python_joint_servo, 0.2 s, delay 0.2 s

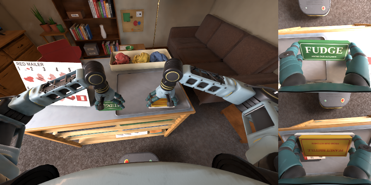R joints 69 46 -71 122 80 -100 -18, 390 -140 976, 0 1 -100, 0 100 1, 112, tips 19 -76 125, 19 75 125, -19 75 126, -19 -76 125. L joints 66 46 -67 122 78 -103 -18, 389 138 975, 0 0 -100, 0 100 0, 112, tips 18 68 130, 19 -69 129, -19 -70 129, -19 68 130. Torso joints 721. Base. Head -3 53. Camera 129 -6 1417, 60 -3 -80, -5 -100 0
right.servo_j([1.203, 0.811, -1.235, 2.130, 1.388, -1.750, -0.310])
right.gripper.move(0.112)
right.move_thumb(0.019, -0.076, 0.125)
right.move_index(0.019, 0.075, 0.125)
right.move_middle(-0.019, 0.075, 0.126)
right.move_ring(-0.019, -0.076, 0.125)
left.servo_j([1.146, 0.796, -1.178, 2.131, 1.359, -1.791, -0.315])
left.gripper.move(0.112)
left.move_thumb(0.018, 0.068, 0.130)
left.move_index(0.019, -0.069, 0.129)
left.move_middle(-0.019, -0.070, 0.129)
left.move_ring(-0.019, 0.068, 0.130)
torso.move(0.721)
base.move(0.000, 0.000, 0.000)
head.move(-0.051, 0.919)

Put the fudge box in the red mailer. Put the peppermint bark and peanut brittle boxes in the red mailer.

right.servo_j([1.203, 0.809, -1.235, 2.123, 1.388, -1.750, -0.315])
right.move_thumb(0.019, -0.065, 0.129)
right.move_index(0.019, 0.058, 0.131)
right.move_middle(-0.019, 0.055, 0.133)
right.move_ring(-0.019, -0.053, 0.133)
left.servo_j([1.147, 0.793, -1.178, 2.124, 1.359, -1.791, -0.319])
left.gripper.move(0.106)
left.move_thumb(0.018, 0.053, 0.135)
left.move_index(0.019, -0.048, 0.135)
left.move_middle(-0.019, -0.044, 0.136)
left.move_ring(-0.019, 0.048, 0.135)
base.move(-0.058, 0.093, -0.043)
head.move(-0.050, 0.919)
